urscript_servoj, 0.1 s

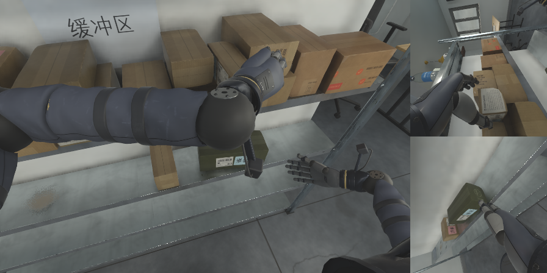R joints -16 37 25 77 106 -71 28, 404 -420 942, 22 97 -9, 74 -22 -64, 29, tips 56 104 74, 27 144 97, 5 153 102, -17 145 97, -40 123 85. L joints 93 -1 -84 113 18 -75 22, 462 -211 1308, 89 -7 -46, -6 96 -27, 92, tips 15 7 124, 21 -100 125, 4 -100 125, -13 -100 122, -28 -98 106. Torso joints 838. Head -16 48. Camera 126 -22 1548, 64 -18 -74, -28 -96 0
servoj([-0.2846, 0.6459, 0.4382, 1.3451, 1.8439, -1.2467, 0.4957]) # right
rq_move(178) # right
set_thumb([0.056, 0.104, 0.074]) # right
set_index([0.027, 0.144, 0.097]) # right
set_middle([0.005, 0.153, 0.102]) # right
set_ring([-0.017, 0.145, 0.097]) # right
set_little([-0.040, 0.123, 0.085]) # right
servoj([1.6151, -0.0233, -1.4639, 1.9672, 0.3160, -1.3131, 0.3802]) # left
rq_move(12) # left
set_thumb([0.015, 0.007, 0.124]) # left
set_index([0.021, -0.100, 0.125]) # left
set_middle([0.004, -0.100, 0.125]) # left
set_ring([-0.013, -0.100, 0.122]) # left
set_little([-0.028, -0.098, 0.106]) # left
set_torso([0.838])
set_head([-0.2787, 0.8376])

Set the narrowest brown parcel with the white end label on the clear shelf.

servoj([1.6876, -0.0259, -1.4329, 1.8963, 0.5375, -1.2666, 0.2244]) # left
set_thumb([0.015, 0.006, 0.124]) # left
set_little([-0.028, -0.099, 0.105]) # left
